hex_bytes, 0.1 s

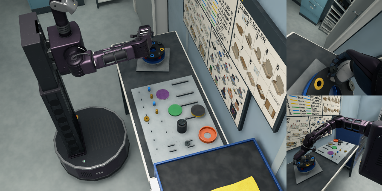R -80 1461 1574, -1 100 0, 9 0 100, 18, tips 13 23 104, 20 52 105, 6 55 105, -9 34 54, -18 33 49. Base. Camera 1577, -5 78 62, 100 7 0

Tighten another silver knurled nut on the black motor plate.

8017FA7FD800804871F7E8008008008008008008008008008008008008018007F3800800800
